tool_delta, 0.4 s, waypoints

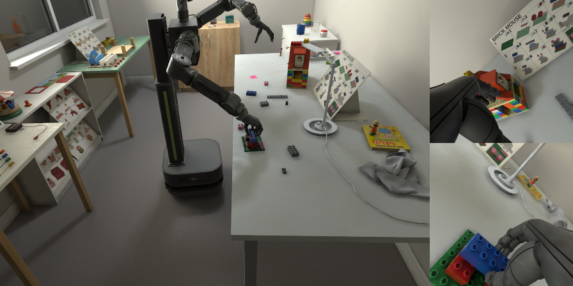R 137 729 1174, 1 100 0, 100 -1 4, 27, tips 13 19 105, 20 59 105, 6 59 105, -8 36 47, -18 35 42. L 266 456 1780, 0 100 0, -100 0 -8, 81, tips 13 10 103, 18 -89 104, 3 -90 105, -11 -90 102, -24 -88 86. Base. Camera 1527, -3 55 84, 100 6 0

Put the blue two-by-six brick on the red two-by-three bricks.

R499499507499498499485t501518495i499491498m500492497r499499500l501499501 L500500500500500500500 B500500500
